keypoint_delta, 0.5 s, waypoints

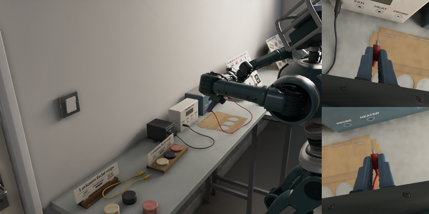R 363 640 1719, -41 87 29, 57 0 82, 11. L 232 639 1527, -41 87 29, 57 0 82, 11. Base. Camera 1604, -2 37 93, 100 4 0

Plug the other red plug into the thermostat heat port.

R468550523506499510493499492 L470551523494499492506499508 B500500500
